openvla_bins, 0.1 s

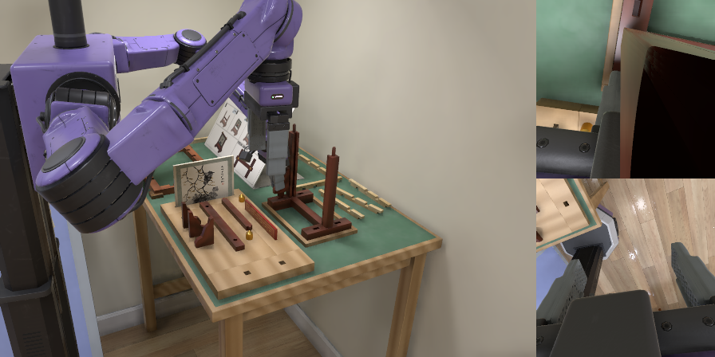R -4 -39 765, -2 90 43, 29 41 -86, 94. L 28 16 1376, 16 85 51, 47 39 -79, 11. Base. Camera 653, 3 -90 -43

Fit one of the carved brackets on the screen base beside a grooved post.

128 128 128 128 128 128 255 127 130 128 128 128 128 1 128 128 128
